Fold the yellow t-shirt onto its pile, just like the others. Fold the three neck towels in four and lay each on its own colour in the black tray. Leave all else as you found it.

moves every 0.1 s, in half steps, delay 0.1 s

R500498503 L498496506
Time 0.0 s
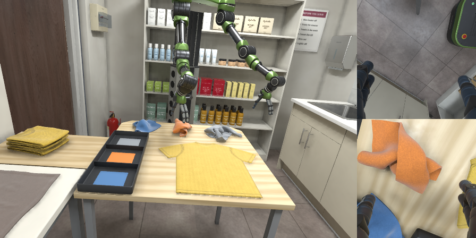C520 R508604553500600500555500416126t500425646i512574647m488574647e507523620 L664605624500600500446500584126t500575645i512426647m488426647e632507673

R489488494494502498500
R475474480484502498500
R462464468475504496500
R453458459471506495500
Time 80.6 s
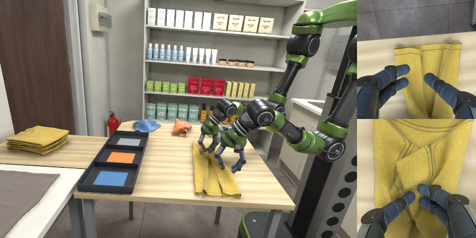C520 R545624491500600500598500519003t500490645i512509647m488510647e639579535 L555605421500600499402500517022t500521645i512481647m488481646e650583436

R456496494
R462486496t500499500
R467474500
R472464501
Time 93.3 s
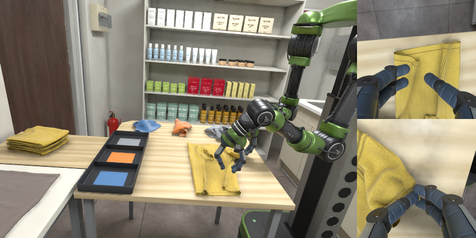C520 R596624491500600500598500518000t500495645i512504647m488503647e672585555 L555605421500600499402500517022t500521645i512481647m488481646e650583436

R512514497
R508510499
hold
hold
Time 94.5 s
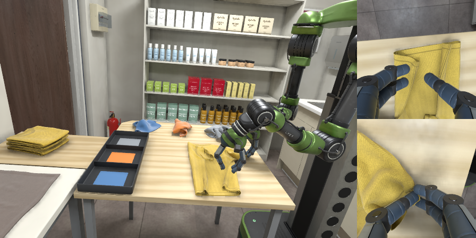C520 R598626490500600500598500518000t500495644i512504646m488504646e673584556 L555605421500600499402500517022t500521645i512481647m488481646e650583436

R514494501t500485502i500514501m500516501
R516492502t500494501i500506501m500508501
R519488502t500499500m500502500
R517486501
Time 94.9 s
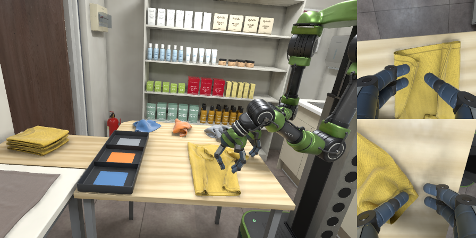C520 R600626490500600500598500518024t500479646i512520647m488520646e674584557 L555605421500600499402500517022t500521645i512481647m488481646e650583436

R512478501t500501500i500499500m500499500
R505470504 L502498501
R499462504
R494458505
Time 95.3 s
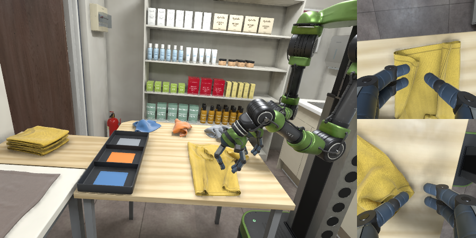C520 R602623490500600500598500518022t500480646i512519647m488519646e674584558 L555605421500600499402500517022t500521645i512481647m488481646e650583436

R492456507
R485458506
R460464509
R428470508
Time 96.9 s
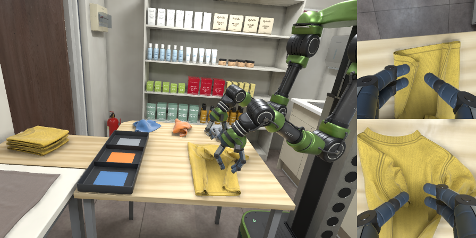C520 R555608496501600500598499518022t500480646i512519647m488519646e644581538 L555605421500600499402500517022t500521645i512481647m488481646e650583436

hold
hold
R490518497502502501500
R479536494
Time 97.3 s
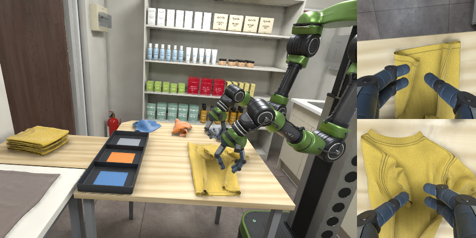C520 R554607496500600500598500518022t500480646i512519647m488519646e643581537 L555605421500600499402500517022t500521645i512481647m488481646e650583436

R469548491502504501500
R466552492
R465552490499504502500
R465552493499504502500
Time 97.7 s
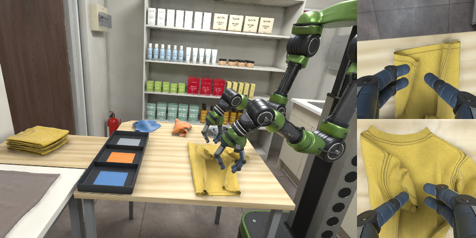C520 R550614495500600501599500516022t500480646i512519647m488519646e641580536 L555605421500600499402500517022t500521645i512481647m488481646e650583436

R474544495
R484536498
R496530499
R500528500
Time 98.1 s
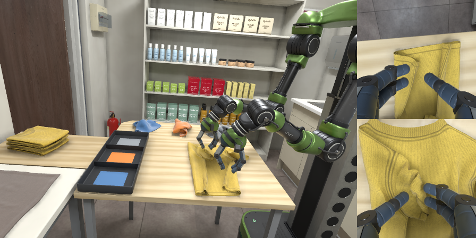C520 R545621493500600500599500515022t500480646i512519647m488519646e639579535 L555605421500600499402500517022t500521645i512481647m488481646e650583436

R504528501
R504526501
R504520501
hold
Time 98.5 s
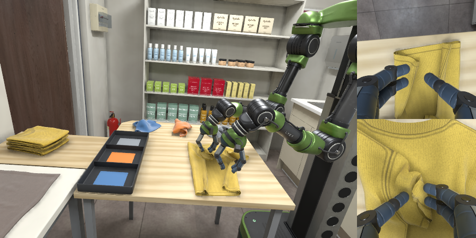C520 R546626493500600500599500514022t500480646i512519647m488519646e639579536 L555605421500600499402500517022t500521645i512481647m488481646e650583436

hold
hold
hold
Rt500505500i500494500m500495500
R500498503
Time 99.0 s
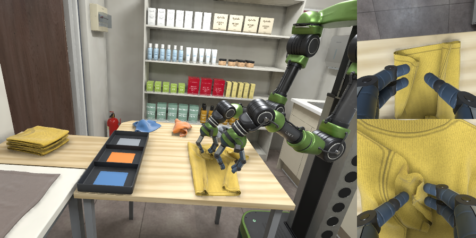C520 R546627493500600500599500514022t500480646i512519647m488519646e640579536 L555605421500600499402500517022t500521645i512481647m488481646e650583436

Rt500505500i500494500m500495500
Rt500506500i500494500m500495500
Ri500494500m500495500
Rt500506500i500494500m500495500
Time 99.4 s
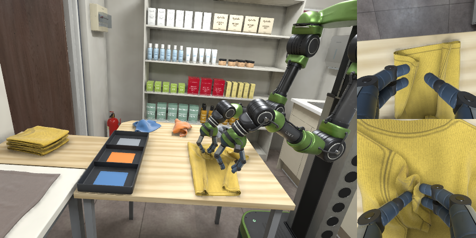C520 R545627493500600500599500515009t500486646i512512647m488513647e640579536 L555605421500600499402500517022t500521645i512481647m488481646e650583436

Rt500506500i500493500m500494500
Rt500506499i500493499
R500500500t500507500i500492499m500494500
Rt500503499m500493499
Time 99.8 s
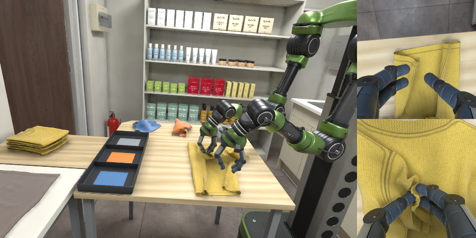C520 R545627493500600500599500514000t500491646i512507648m488509648e640579536 L555605421500600499402500517022t500521645i512481647m488481646e650583436

Rt500502499m500492499
Rt500505498m500496498
Rt500509496i500492496m500495497
Rt500512495i500491495m500493496
Rt500515493i500488494m500490495
Rt500522489i500482491m500484493
R503498502t500528484i500476487m500479489
hold
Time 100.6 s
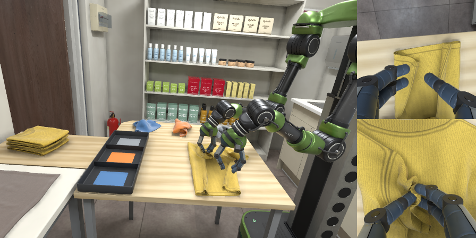C520 R545627493500600500599500514000t500493646i512506648m488506647e639579536 L555605421500600499402500517022t500521645i512481647m488481646e650583436

R502496501
R500490500
R497486500
R496484502
R496482502
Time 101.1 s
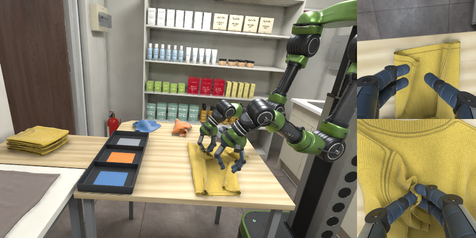C520 R545626493500600500599500514000t500493646i512505648m488506647e639579535 L555605421500600499402500517022t500521645i512481647m488481646e650583436

R498482503
R495478504
R492470504
R489460504
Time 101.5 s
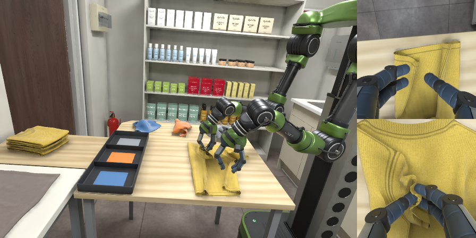C520 R544624493500600500599500514000t500494646i512505648m488506647e638579535 L555605421500600499402500517022t500521645i512481647m488481646e650583436

R486456505
R484454505
R484456505
R484456508
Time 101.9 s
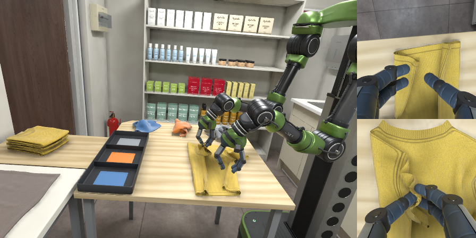C520 R542618494500600500599500514000t500494646i512505648m488506647e636578534 L555605421500600499402500517022t500521645i512481647m488481646e650583436

R484456508
R485458506
R491470505
hold
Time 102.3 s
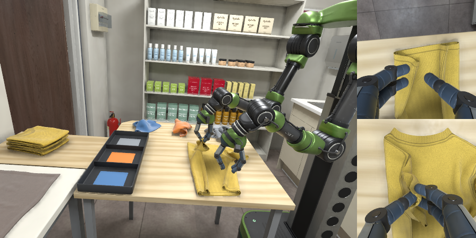C520 R539611495500600500599500514000t500494646i512505648m488506647e633577534 L555605421500600499402500517022t500521645i512481647m488481646e650583436

hold
hold
hold
hold
hold
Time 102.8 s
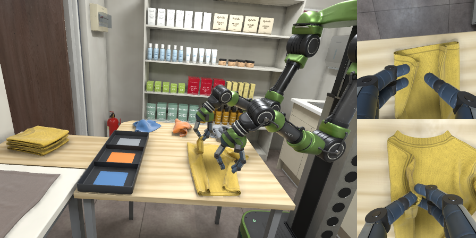C520 R539609495500600500599500514000t500494646i512505648m488506647e632576533 L555605421500600499402500517022t500521645i512481647m488481646e650583436

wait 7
R489488501
R475478503
R463468502
R460466502
R460464502
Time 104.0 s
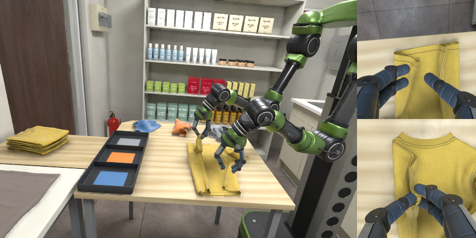C520 R536607495500600500599500514000t500494646i512505648m488506647e629575532 L555605421500600499402500517022t500521645i512481647m488481646e650583436

R460466502
R460466502
R460470502
R462482504
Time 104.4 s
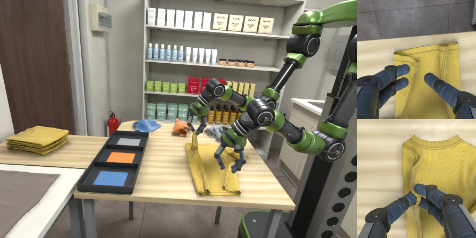C520 R529602495500600500599500515000t500494646i512505648m488506647e623571531 L555605421500600499402500517022t500521645i512481647m488481646e650583436

R460496502
R462506504
R462512504
R464512505
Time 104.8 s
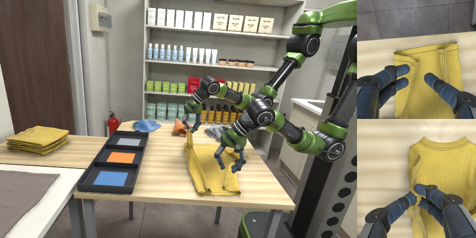C520 R522600496500600500599500514000t500494646i512505648m488506647e617568530 L555605421500600499402500517022t500521645i512481647m488481646e650583436

R461512505
R461512505
R459510504
R460512502
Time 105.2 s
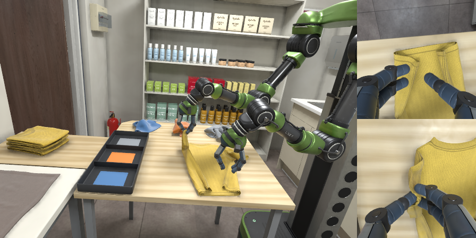C520 R516602496500600500599500514000t500494646i512505648m488506647e613564529 L555605421500600499402500517022t500521645i512481647m488481646e650583436

R463508499
R476506499
R487502500
hold
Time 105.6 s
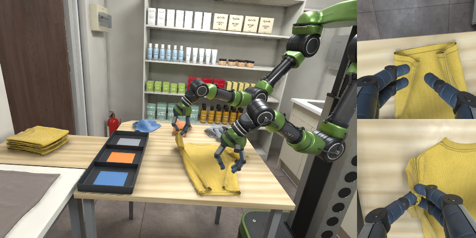C520 R510604496500600500599500514000t500494646i512505648m488506647e608560528 L555605421500600499402500517022t500521645i512481647m488481646e650583436

hold
hold
R502498501
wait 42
R514500501
R530502500
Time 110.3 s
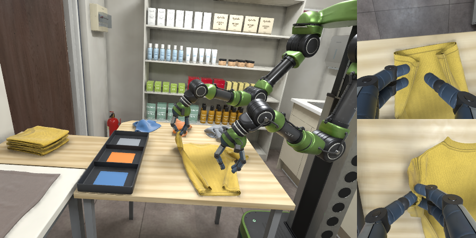C520 R509605496500600500599500514000t500494646i512505648m488506647e608560528 L555605421500600499402500517022t500521645i512481647m488481646e650583436

R543506500
R547506501
R546506500
R542508497
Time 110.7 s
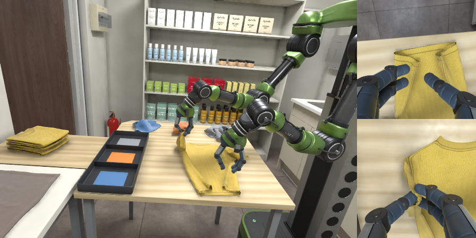C520 R515605496500600500599500515000t500494646i512505648m488506647e612564529 L555605421500600500402500517022t500521645i512481647m488481646e650583436

R540512498
R538518496
R535522497
R534522496
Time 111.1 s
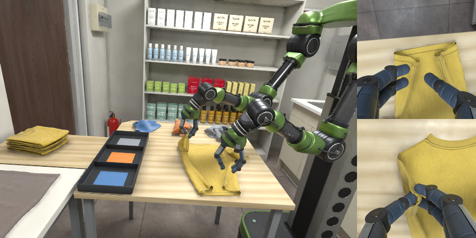C520 R521608495500600500599500514000t500494646i512505648m488506647e617567530 L555605421500600500402500517022t500521645i512481647m488481646e650583436

R534522496
R535522497
R534522498
R534522501
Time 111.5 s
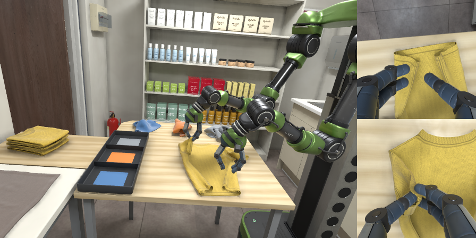C520 R526611494500600500599500515000t500494646i512505648m488506647e622570530 L555605421500600500402500517022t500521645i512481647m488481646e650583436

R533522500
R531524499
R530526498
R528526496
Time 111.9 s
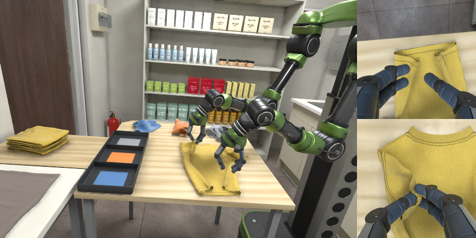C520 R531615494500600500599500514000t500494646i512505648m488506647e626573532 L555605421500600499402500517022t500521645i512481647m488481646e650583436

R525526497
R527526498
R527528498
R526526500
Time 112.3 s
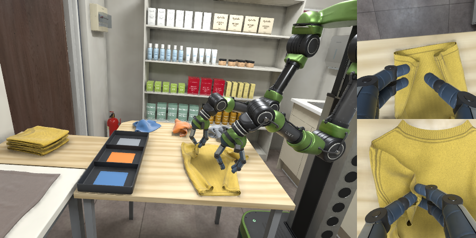C520 R535619494500600500599500514000t500494646i512505648m488506647e630575532 L555605421500600500402500517022t500521645i512481647m488481646e650583436

R523522500
R517518501
R513514500
R510514500
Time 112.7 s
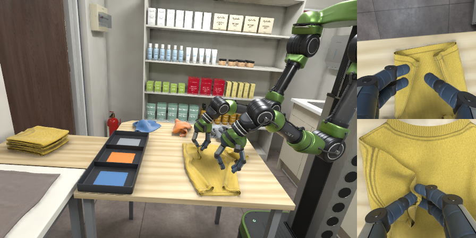C520 R538623493500600500599500514000t500494646i512505648m488506647e633576533 L555605421500600499402500517022t500521645i512481647m488481646e650583436

R513514500
R513514500
hold
hold
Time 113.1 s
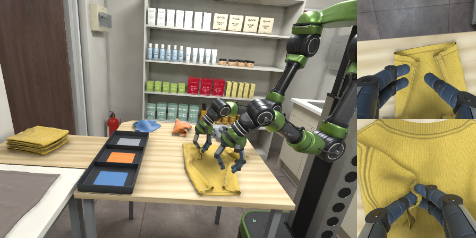C520 R539625493500600500599500514000t500494646i512505648m488506647e634577534 L555605421500600499402500517022t500521645i512481647m488481646e650583436

hold
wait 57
L499502502
L485516506
L468534508
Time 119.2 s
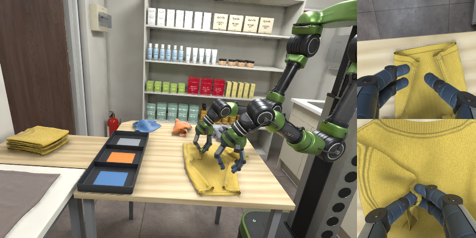C520 R540626493500600500599500514000t500494646i512505648m488506647e635577534 L555605421500600500402500517022t500521645i512481647m488481646e650583436

L453548512
L447556513
L446558511502498501500
L447556510
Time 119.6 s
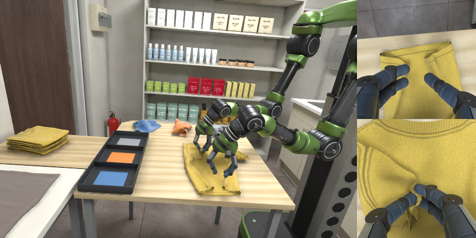C520 R540626493500600500599500514000t500494646i512505648m488506647e635577534 L547613423500600500402501517022t500521645i512481647m488481646e647582435

L462548506
L479538504
L493532502
L499528502
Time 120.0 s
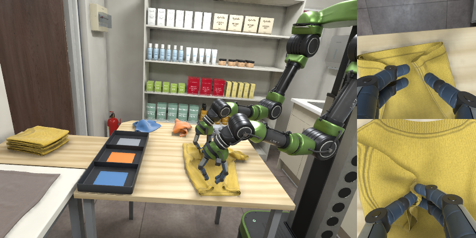C520 R539626493500600500599500514000t500494646i512505648m488506647e635577534 L541620423500600500401500517022t500521645i512481647m488481646e643581435

L502528501
L502524501
L502518501
hold
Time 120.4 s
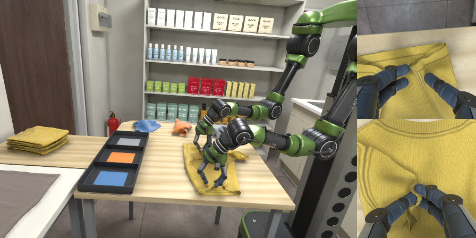C520 R540626493500600500599500514000t500494646i512505648m488506647e635577534 L541625424500600500401500517022t500521645i512481647m488481646e643581435

hold
hold
hold
Lt500496500i500505500m500504500
hold
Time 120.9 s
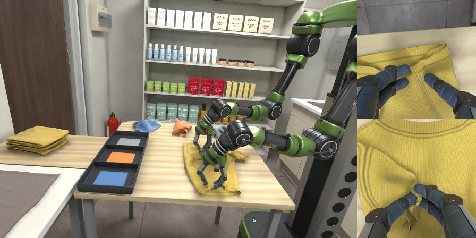C520 R540626493500600500599500514000t500494646i512505648m488506647e635577534 L541626424500600500401500516022t500520645i512481647m488481646e643581435

L500498500t500496500i500505500m500504500
Lt500496500i500505500m500504500
Lt500496500i500505500m500504500
L500500500t500496500i500505500m500504500
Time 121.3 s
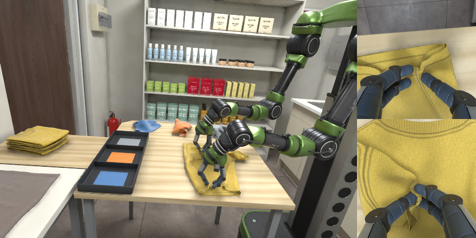C520 R540626493500600500599500514000t500494646i512505648m488506647e635577534 L541625423500600500401500516011t500515645i512488647m488486646e643581435

Lt500496500i500505500m500504500
Lt500496500i500505500m500504500
Lt500496500i500505500m500504500
Lt500496500i500506500m500504500
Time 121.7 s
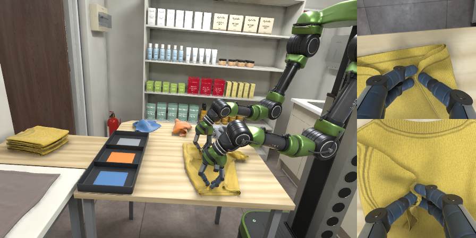C520 R540626493500600500599500514000t500494646i512505648m488506647e635577534 L541626423500600500401500516001t500510645i512493647m488490646e643581435

Lt500496500i500506499m500504500
Lt500495500i500505499m500505500
Lt500495500i500504499m500505500
Lt500494499m500505500
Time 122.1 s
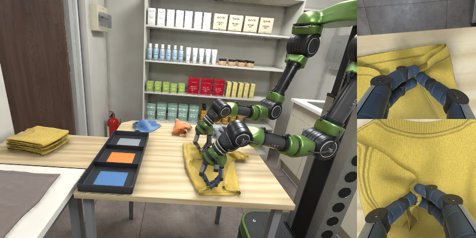C520 R540626493500600500599500514000t500494646i512505648m488506647e635577534 L541626423500600500401500516000t500508646i512496648m488495647e643581435

Lt500496498i500505498m500502499
Lt500488494i500512495m500508496
L502496501t500480489i500519491m500514493
Lt500474484i500524487m500519490
L503494500
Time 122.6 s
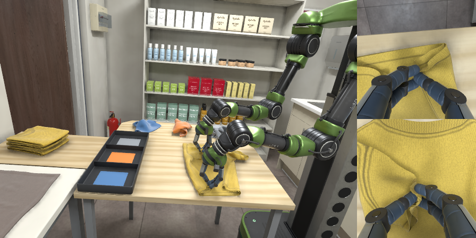C520 R540626493500600500599500514000t500494646i512505648m488506647e635577534 L541626423500600500401500516000t500504645i512497648m488499646e643581435

L500488497
L496482495
L496478492
L495478491
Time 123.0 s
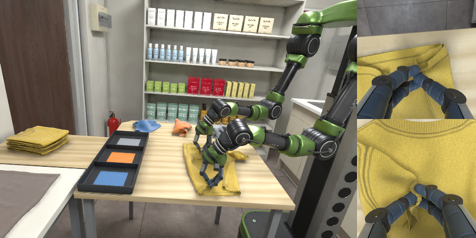C520 R540626493500600500599500514000t500494646i512505648m488506647e635577534 L540624423500600500401500516000t500504645i512497648m488500645e643581435

L496476492
L496478495
L498484496
hold
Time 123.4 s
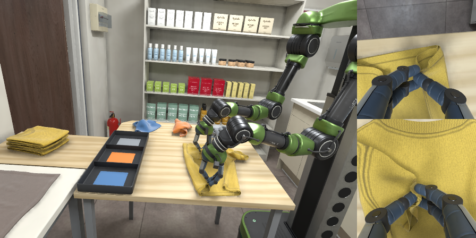C520 R540626493500600500599500514000t500494646i512505648m488506647e635577534 L540621421500600500401500517000t500504645i512497648m488500645e641580434

hold
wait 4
R506498499 L498500499
R508496496 L496502495
R512494494 L492504491
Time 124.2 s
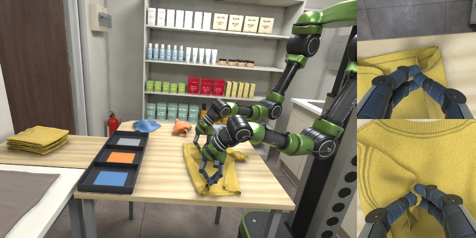C520 R540626493500600500599500514000t500494646i512505648m488506647e635577534 L539620421500600500401500517000t500504645i512497648m488500645e641580434

R512492494 L490504490
R512492494 L490504490
R512494494 L492504491
R511498496 L493506492
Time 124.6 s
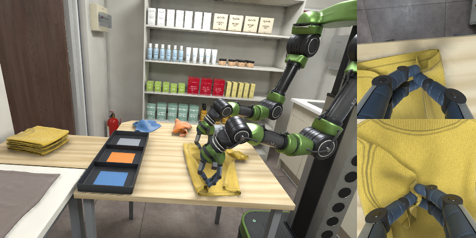C520 R541625492500600500599500515000t500494646i512505648m488506647e636578534 L538621419500600500401500517000t500504645i512497648m488500645e639579434

R511500496 L498510493
R511502496 L502514494
R511504496 L505516496
R511504496 L505518496
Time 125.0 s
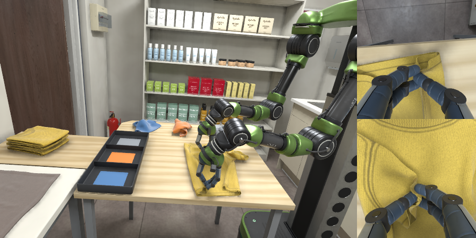C520 R542625491500600500599500514000t500494646i512505648m488506647e636578534 L537623418500600500401500516000t500504645i512497648m488500645e638579433

R511504496 L505516496
L505512496
hold
hold
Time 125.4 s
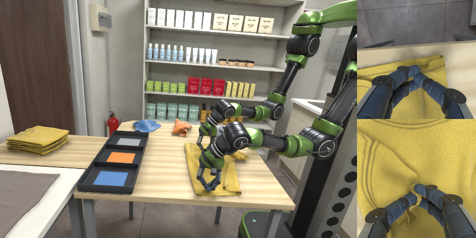C520 R544626490500600500599500514000t500494646i512505648m488506647e637578534 L537626417500600500401500517000t500504645i512497648m488500645e639579433

hold
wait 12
R507498500t500521487i500481489m500483491 Lt500481488i500519489m500512493
R514498501t500507495i500495495m500495496 L504496501t500496496i500504496m500499498
R519498502t500491499i500509498m500509499 L506494502t500512500i500488499m500487500
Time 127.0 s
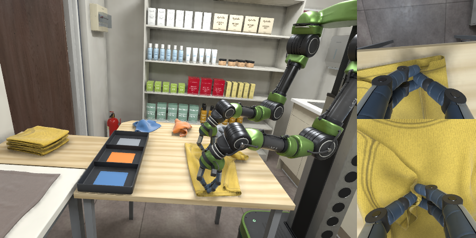C520 R544626490500600500599500514000t500494645i512505648m488506647e638578534 L538626417500600500401500516000t500504645i512497648m488500645e639579433

R522496501t500486501i500513500m500512500 Lt500516501i500488499m500482501
R526496500t500484501i500514500m500513500 L509492502t500518502i500483500
R530494498t500491501i500509501m500508501 L509490502t500509501i500491500
R532490497t500498500i500503500m500503500 L512486501t500502500
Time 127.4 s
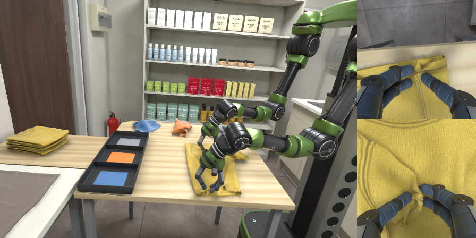C520 R547625490500600500599500514017t500482645i512516647m488516646e640579535 L538626417500600500401500516016t500518645i512485646m488485646e640580433

R533486500 L512484501
R538472504 L518476503
R541460506 L524466508
R544448506 L530458510
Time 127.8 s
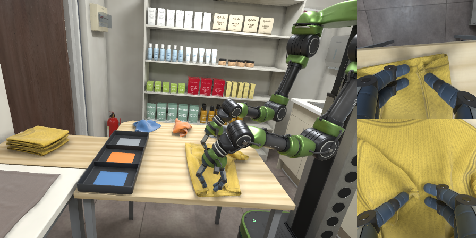C520 R552624490500600500599500514023t500480645i512520647m488519646e643581536 L540623417500600500401500516022t500520645i512481646m488481646e641580433

R546448505 L534456511
R558458504 L535468514
R571472507 L535484517
R583484511 L531494519
